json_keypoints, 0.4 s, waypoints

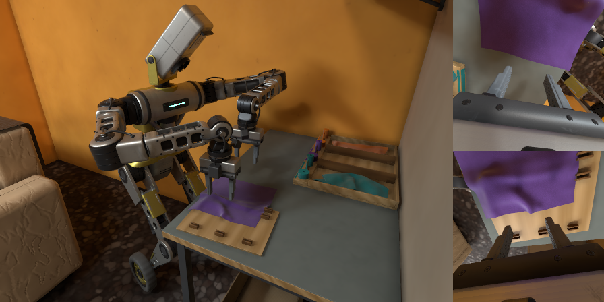R 477 -115 841, 0 0 -100, 92 39 0, 60. L 387 102 844, 0 0 -100, -92 -40 0, 59. Base. Camera 992 -586 1321, -65 63 -44, 70 72 -1
{"right": {"points": [477.4, -114.5, 961.2, 440.1, -130.4, 841.3, 513.8, -98.8, 841.0]}, "left": {"points": [387.0, 101.6, 964.5, 350.1, 86.0, 844.6, 423.1, 117.5, 844.4]}, "base": [0.0, 0.0, 0.000]}

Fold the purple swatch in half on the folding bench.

{"right": {"points": [469.6, -95.7, 886.3, 432.2, -111.0, 766.4, 506.3, -80.5, 766.2]}, "left": {"points": [390.2, 90.7, 878.7, 353.6, 75.6, 758.6, 427.4, 105.2, 758.7]}}
